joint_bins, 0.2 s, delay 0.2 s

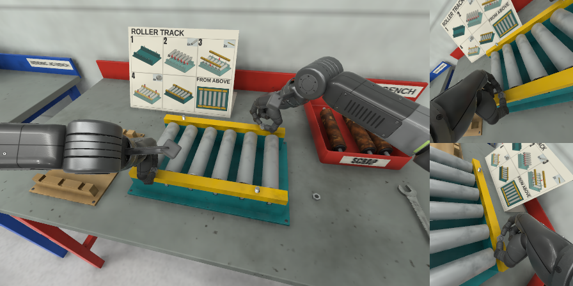R joints 94 21 -79 72 80 -60 4, 637 -19 71, 0 0 -100, 69 73 0, 5, tips 18 32 107, 19 60 107, 6 45 63, -10 43 56, -22 42 51. L joints 123 64 -113 139 59 -81 91, 418 239 71, -1 0 -100, -98 -22 1, 5, tips 18 -32 107, 18 -60 107, 6 -45 63, -10 -43 56, -22 -41 51. Torso joints 188. Base. Camera 157 19 465, 69 16 -70, 20 -98 -3

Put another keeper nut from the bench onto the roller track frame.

130 125 123 137 102 114 186 0 128 128 128 128 128 128 128 128 128 128 128 128 128 128 128 127 140 129 121 145 155 68 0 128 128 128 128 128 128 128 128 128 128 128 128 128 128 128 128 128 128 128
